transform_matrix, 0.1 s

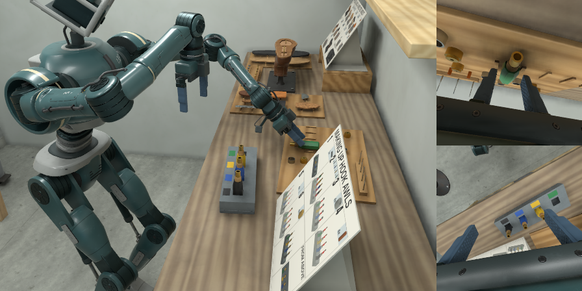R 417 2 1114, 0 0 -100, 0 100 0, 110. L 653 345 866, 69 16 -71, -22 98 0, 40. Base. Camera 938 -950 1565, -37 79 -48, 91 42 -2
right matrix: -1.000 0.001 0.000 0.417 0.001 1.000 0.000 0.002 0.000 0.000 -1.000 1.114; gripper: 0.110
left matrix: -0.693 -0.220 0.687 0.653 -0.154 0.976 0.157 0.345 -0.705 0.003 -0.710 0.866; gripper: 0.040
base: 0.000 0.000 0.000

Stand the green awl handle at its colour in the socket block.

right matrix: -1.000 0.001 0.000 0.416 0.001 1.000 0.000 0.002 0.000 0.000 -1.000 1.114
left matrix: -0.691 -0.220 0.689 0.661 -0.154 0.976 0.157 0.347 -0.706 0.003 -0.708 0.852
